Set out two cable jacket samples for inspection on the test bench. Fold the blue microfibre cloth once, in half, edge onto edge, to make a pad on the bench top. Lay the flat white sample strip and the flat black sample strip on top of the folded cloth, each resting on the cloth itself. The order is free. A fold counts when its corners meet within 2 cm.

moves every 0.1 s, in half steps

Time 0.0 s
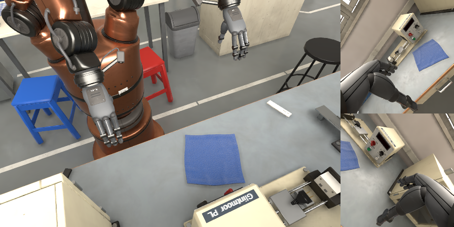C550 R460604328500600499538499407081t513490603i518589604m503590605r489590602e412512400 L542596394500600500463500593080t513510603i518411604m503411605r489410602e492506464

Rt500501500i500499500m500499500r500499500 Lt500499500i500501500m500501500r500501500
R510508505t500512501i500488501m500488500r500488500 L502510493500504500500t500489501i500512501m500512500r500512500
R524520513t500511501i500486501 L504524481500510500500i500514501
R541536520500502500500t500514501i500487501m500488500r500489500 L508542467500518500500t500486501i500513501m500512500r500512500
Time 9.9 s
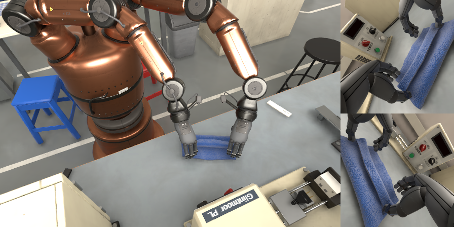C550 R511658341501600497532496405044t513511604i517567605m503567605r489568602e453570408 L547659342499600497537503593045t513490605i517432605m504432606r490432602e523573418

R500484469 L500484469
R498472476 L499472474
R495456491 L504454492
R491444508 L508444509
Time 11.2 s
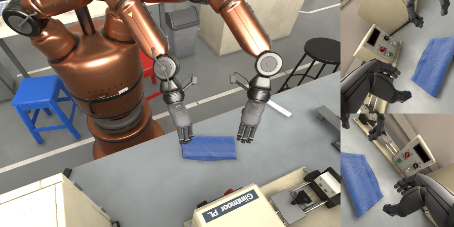C550 R507639344501600497532496405044t513511604i517567605m503567605r489568602e449551413 L552640345499600497537503593045t513490605i517432605m504432606r490432602e523560422

Lt500503501i500496501m500506498r500502500
Lt500510501i498488501m500521486r500517493
Lt500517500i496483500m501530470r501531478
Lt500517498i496484498m501523464r502530462
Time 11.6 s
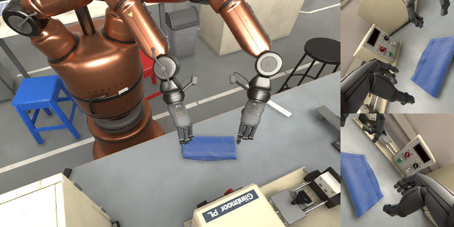C550 R507639344501600497532496405044t513511604i517567605m503567605r489568602e449551413 L552640345499600497537503593052t513502605i515418606m504458585r490456588e523560422

Lm501511472r502517462
Lm501501487
Lm500500494
Lm500500497r500500497
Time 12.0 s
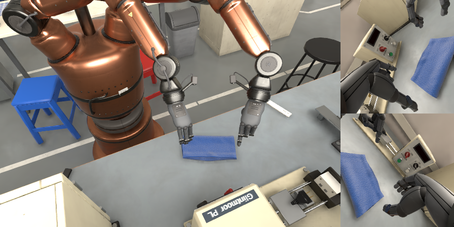C550 R507639344501600497532496405044t513511604i517567605m503567605r489568602e449551413 L552640345499600497537503593060t513510603i513412604m505463564r492466557e523560422

Lt500501500i500499500
Rt500497501i500504501m500494498r500498500
Rt500490501i498512501m501482488r500484494
Rt500483500i496518499m502473472r501469478
Rt500483498i496516497m502478465r502470462
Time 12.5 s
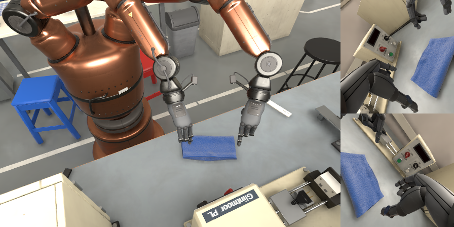C550 R507639344501600497532496405050t513501605i516579606m504549593r490551595e449551413 L552640345499600497537503593060t512511603i513412604m505463562r492466556e523560422

Rt500488498m501487474r501483462
Rm501496488r501495478
Rm500498494r501500490
Rm500500495r500500496
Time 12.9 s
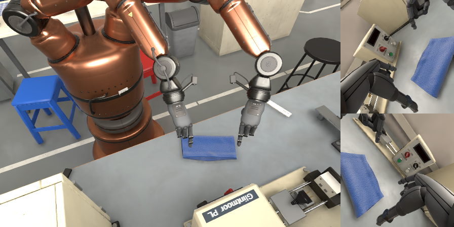C550 R507639344501600497532496405060t513490603i513588604m505536567r492533558e449551413 L552640345499600497537503593060t512511603i513412604m505463562r492466556e523560422

R499500498t500505501i499496501r500500497 L501500502500498500500t500493501i499505501
R489500496500498500500t500510499i499486495 L505500506498490501500t500489499i499511496
R478500492500494500500t500513494i500482488 L512500511498482501500t500487494i500512492
R471498490502490499500t500513488i501486487 L518500519497474503500i500510489
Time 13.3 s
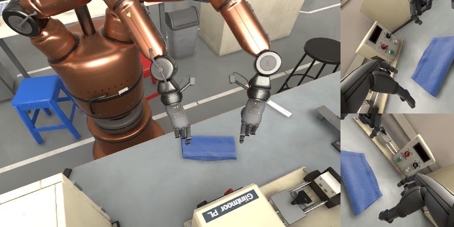C550 R504639343501600497534496406043t513499603i512574600m505537563r491534556e449549412 L553640346498600496530504595045t512502602i512424603m505463562r492466556e523558423

R463500487502488499500t500511488i501491492 L521500522497468503500i501509489
R455502483502486499500t500510492i500497498 L522502523497466503500i500508493
R449502483502486499500t500504496i500497499 L523502525494464502500t499510497i500503497
R449502483502486499500t500503499i500499500 L523502525494464502500t499514500i500502499
